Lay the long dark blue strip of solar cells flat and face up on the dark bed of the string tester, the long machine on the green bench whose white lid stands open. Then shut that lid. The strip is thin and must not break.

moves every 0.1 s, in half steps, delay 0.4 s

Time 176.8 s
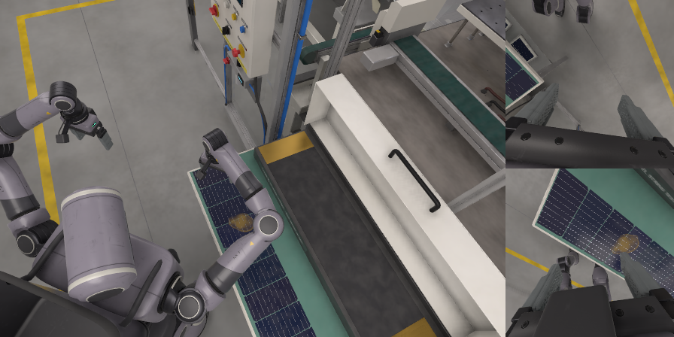C561 R482745379499600500594501465094e522708322 L382718395499600500406499535094e321695374

hold
R500494500 L500496500
R500482500e500482500 L500482500e500482500
R500466500e500464500 L500466500e500464500
R500454500e500456500 L500454500e500456500
R500446500e497454501 L500446500e504454500
R500450500e497454501 L500450500e503454499
R500460500e500458500 L500460500e500458500
R500462500e500460500 L500460500e500460500
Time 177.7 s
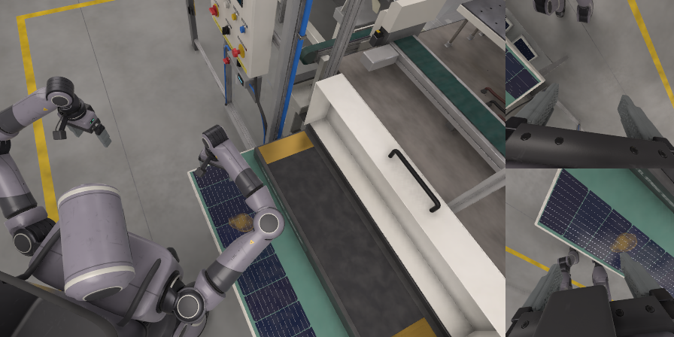C561 R482739379499600500594501465094e522702322 L382711395499600500406499535094e322689373

R500464500e500462500 L500464500e500462500
R500472500e503466499 L500474500e496466500
L500488500e495482502
Le497496501
hold
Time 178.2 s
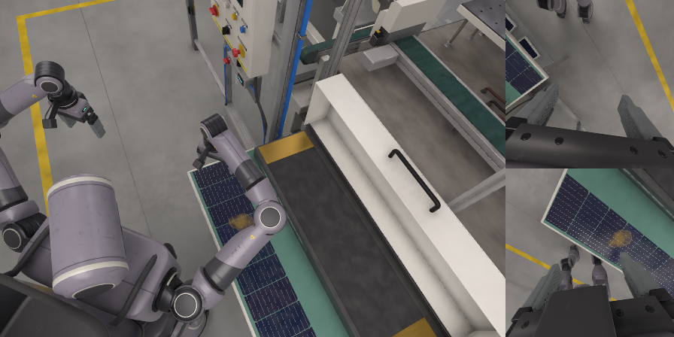C561 R482727379499600500594501465094e522690322 L382699395499600500406499535094e322678373

hold
hold
R508510507503508499493 L500504494490492498500e500494496
R518526515503516497480 L500508487477482498497
R526542522504522495500 L501512481467474498500e500500500
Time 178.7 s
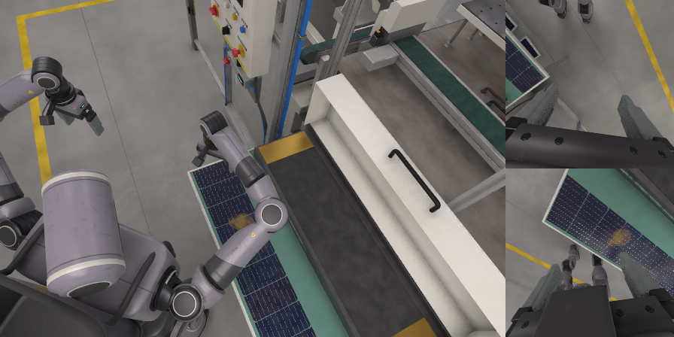C561 R482725379499600500594501465094e522688322 L382697395499600500406499535094e321675374

R532550529507528494465 L501516479460468498494e497502501
R537556533509534493500 L502516477458464497500e493510502
R539558534510536491485 L503516475456462497500e490518505
R539558534508536490500 L503516475454462498500
R537556533507534492485 L504514478454464498496
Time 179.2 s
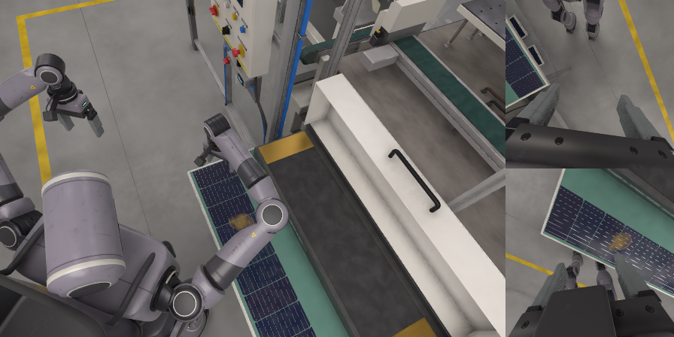C561 R487733384503600503587499451059e524691322 L382700391503598478402506517088e321675373

R539560534509534493500 L506514479455464496500
R539560534510534491486 L506512479455464496500
R539566534510536491500 L506512479454462498500
R537574531509534493493 L505512481455464496495
R534586528507528494500 L506512483455464496500e463532486
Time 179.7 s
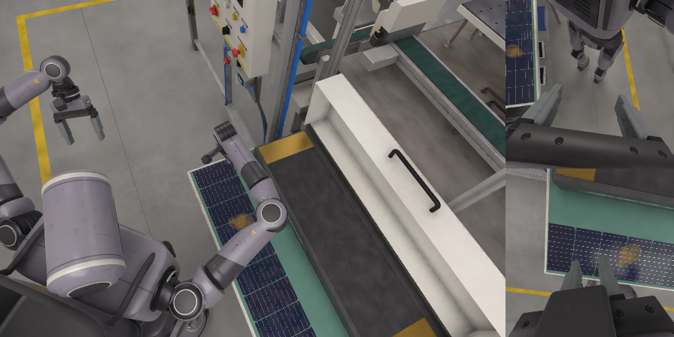C561 R497749393512599508566498425029e524697324 L383704385519581444403508479084e317682375

R526594522506520496500 L506510483456464498500e460530481
R516598514503510497500 L506510485454462498500e459536478
R509594510 L507512488455462496496e457540473
R504580506 L507512488455464496500
R503566503 L507510488455464496497
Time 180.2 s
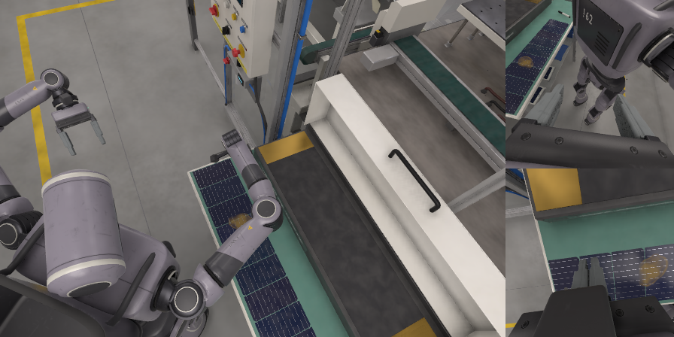C561 R507771401521597510542500409006e521707329 L385708379544552426416494446079e307691372

R504546501 L505510491456464497500
R504532501 L505512493456464498500
R502516501 L507518494454464498500
R500506500 L510524495456464498494
L516538497456462498500
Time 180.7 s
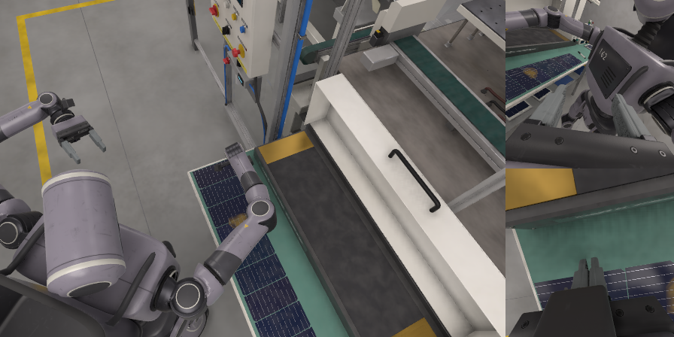C561 R508791403522597510541500409006e518718331 L386711376571519432438469428072e296702363

L522550500456462498496
L528568504455464500500
L536582507454464502496
L543594510456466503500
L545602510460468504496
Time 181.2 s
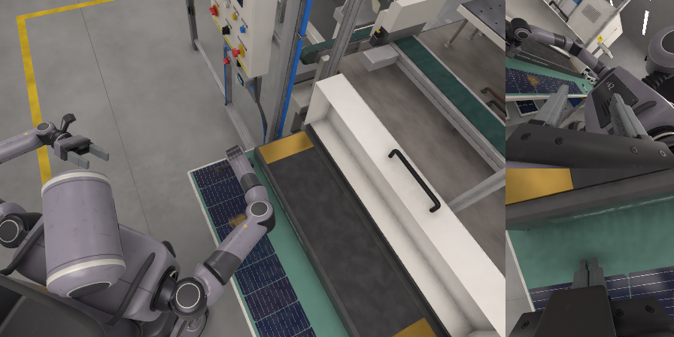C561 R509793403522597510542500409006e518719331 L390720375591494458463439430062e287712351

Re501500498 L544604512464472506500e529520549
L547606511466474506497e537538555
L547606511468474505500e545548557
L546606509468474505496
L546606509468474505500
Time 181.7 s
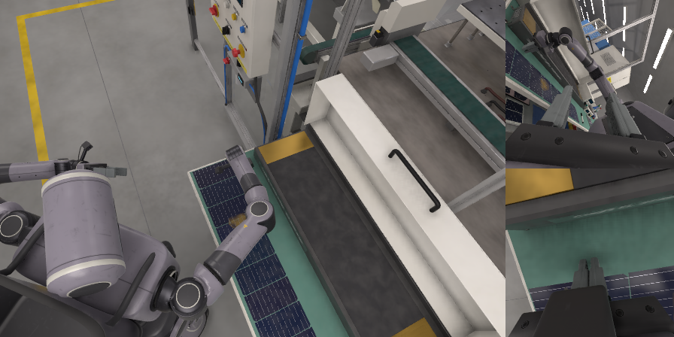C561 R509793403522597510542500409006e518719331 L401744377599485492483414451054e290716357

L545606510468474505496
L543602512469476503500e559576526
L541594511471478504500e557568519
L535580509475480504500e552562509
L529566509480482503497
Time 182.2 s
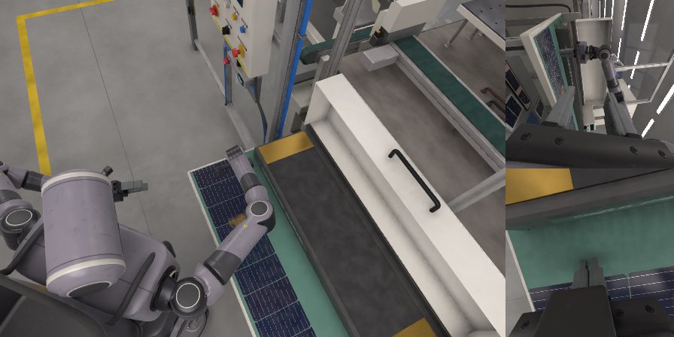C561 R509793403522597510542500409006e518719331 L414773379598491519495403477043e304733369

L519548505486488503500
L514534503490492503500
L507518503
L502504501498498499500
hold
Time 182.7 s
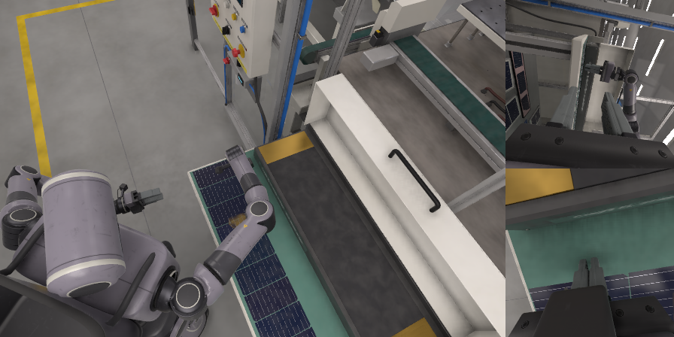C561 R509793403522597510542500409006e518719331 L423794381593499537500400498040e316748371

hold
hold
R500502500
R500504500
R500506500
R500506500
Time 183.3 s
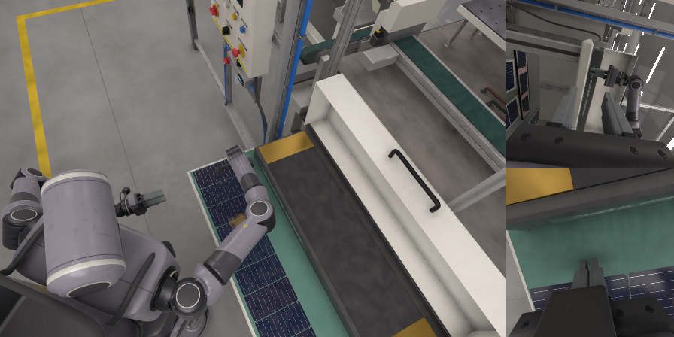C561 R509793403522597510542500409006e518719331 L424795381592500538500400500040e318750371

R500506500
R500506500
R500506500
R498506499
R498506499
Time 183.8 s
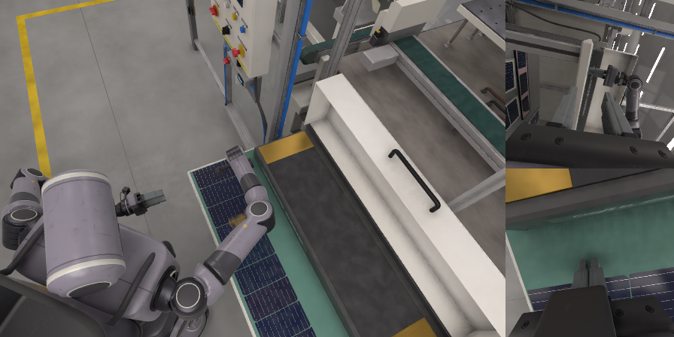C561 R509794403522597510541500409006e518719331 L424795381592500538500400500040e318750371

R500506500
R502506501
R500508500
R500500500
hold
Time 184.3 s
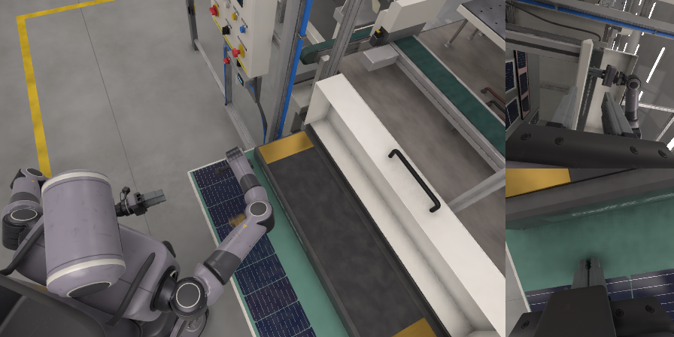C561 R508796403522597510542500409006e517720332 L424795381592500538500400500040e318750371

hold
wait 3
R489502494
R476502489
R474504488
R478504492500498500500
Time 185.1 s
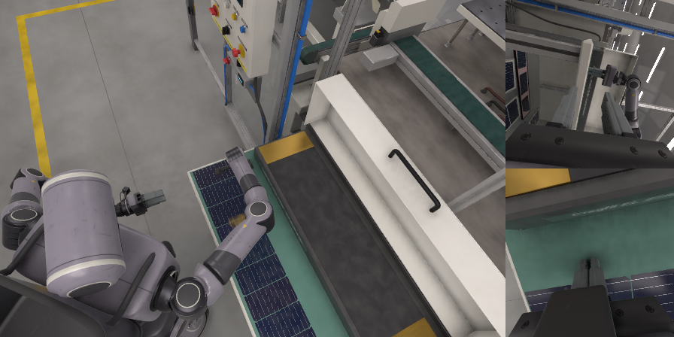C561 R508796403522597510542500409006e517720332 L424795381592500538500400500040e318750371

R475504493500496500500
R471504491500494500500
R467504490500494500500
R462504488497494501500
R459504485497492501500
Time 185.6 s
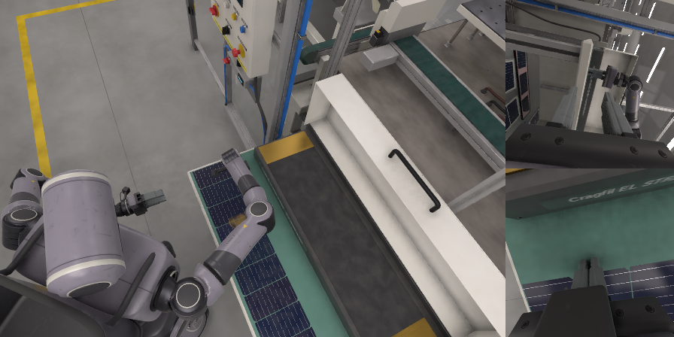C561 R503796401522597511542500409006e518720331 L424795381592500538500400500040e318750371

R457504484500492500500
R459504485500492500500
R459504485500492500500
R465504485500494500500
R469504486498494499500
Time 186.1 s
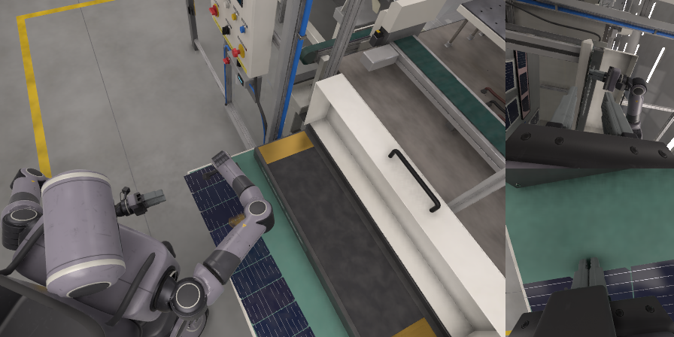C561 R494796398521597512548500412006e517719332 L424795381592500538500400500040e318750371

R476504491
R483504494499498502500
hold
R500504500500500500500
hold
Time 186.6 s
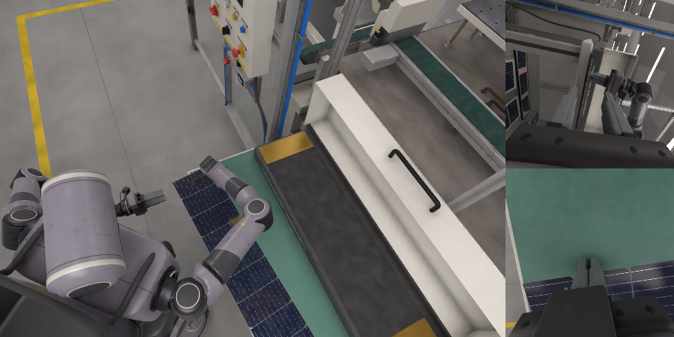C561 R483796393521597513553500415006e515719333 L424795381592500538500400500040e318750371

hold
R504472501 L518500509
R507440503 L537500516
R506412507502498505500 L552498521
R499404504507498511503 L557500524500502500500
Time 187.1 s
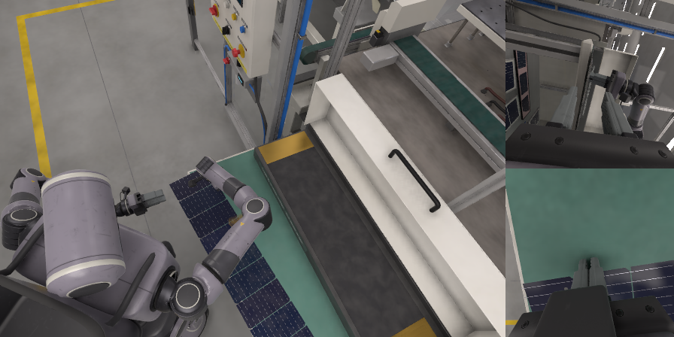C561 R482796393520597513554500416006e515719333 L424795381592500538500400500040e318750371

R486406503513496518500 L557500524
R474416501519494524500 L551498523
R467428498521494529500 L542498520
R465440497520494531500 L533498514
R465448497520494531500 L519490507e515494510
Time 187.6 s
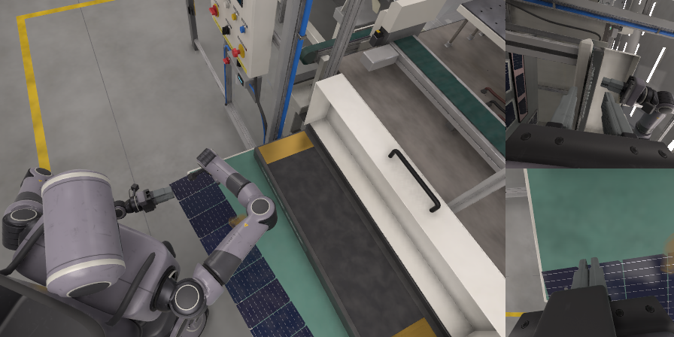C561 R483777394515597517555506416006e521709329 L435795386593499538499400500040e328753374

R465450497521492529500 L506480502
R465448496521492529505 L502476501502502501500
R465448496521494529503 L505476504
R465448496520494531500 L515472510503502503500
R465448496520492531504 L525468518503504503500
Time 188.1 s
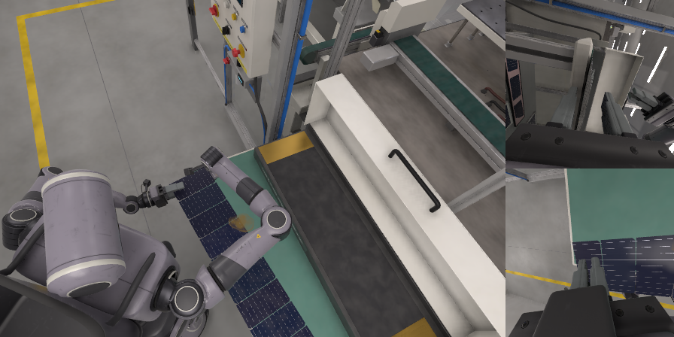C561 R474759393487593536553537424008e530707319 L444793390593499538499400500040e333753376

R467446496521492529500e516508474 L535460526506508502500
R465444496521492529500e513506477 L545452534507510503500
R465446496520492531500e513510477 L552452537507510505500
R466446494520494531503 L557452536505510504500
R466442494521494529500 L561452538506510502500
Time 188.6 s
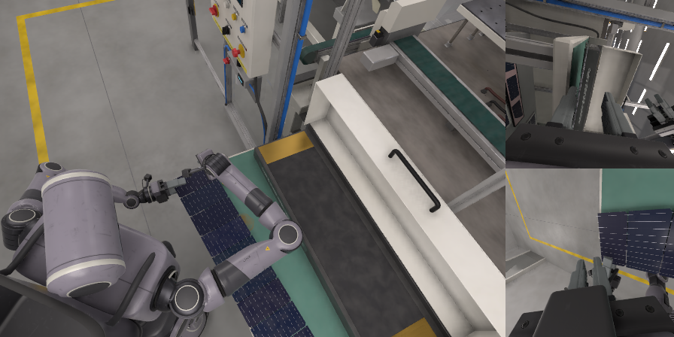C561 R464744392461576551544564437011e536710311 L448786393594500535501400497040e335749380

R466442494521492529500 L561454538506510502500
R468442494523492530500 L563454536507510503500
R469444493521494529500 L564456535507510505500e559464518
R469442493520494531500 L565458533505510504500e566458516
R469442493520492531500 L565458533506510502500e570450513
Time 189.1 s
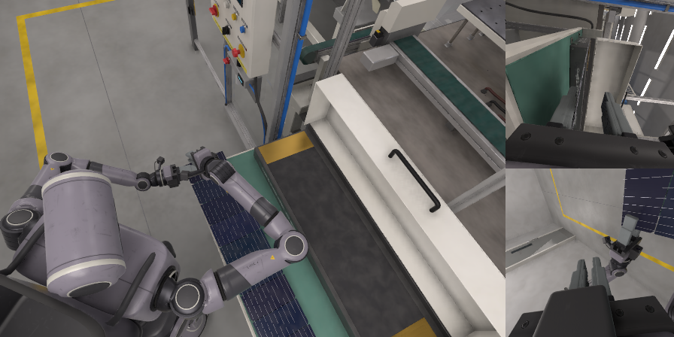C561 R455729390439551561526585454013e538713306 L463773403597501526503400491040e346742386

R469442491521492529500 L567460532506510502500e578444508
R469442491521492529503 L565460531506508502500e578442502
R469442491523494530500 L560462527506508502500
R471442491521494529504 L554466522504508501500
R470440489520492531500 L544470519504506501500
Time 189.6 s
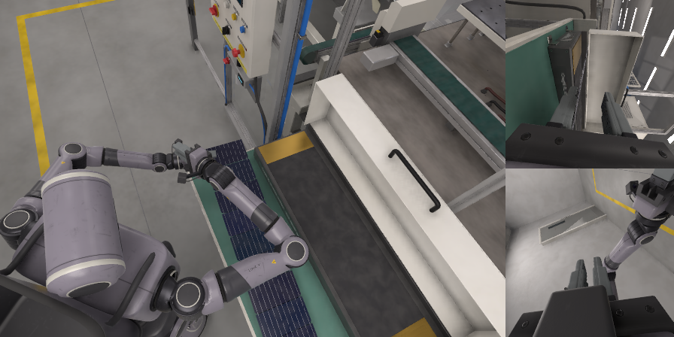C561 R447713388425520563503596473014e539718305 L481761412599502516505401485040e364730389

R472442489520494531505 L532480512502504501500
R470442489523494530500 L517490506
R472442489523492530500
R472442489521492529500 L499500502
R474442488521494529500
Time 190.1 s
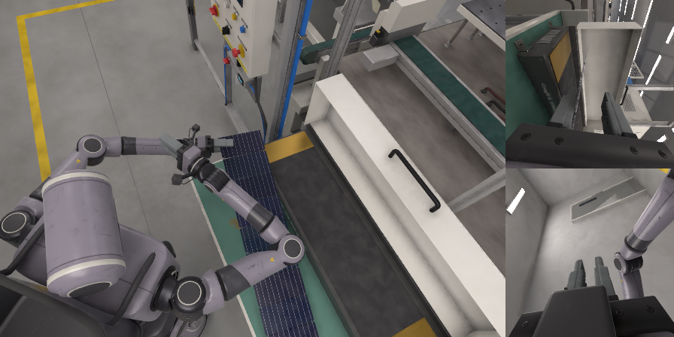C561 R439697386420485559476597492019e535727310 L496752417600503508505402480040e382719386

R476444489520494531500
R477444487520494531506
R477448487520494531500
R480452486520494531503
R486460486519494530500
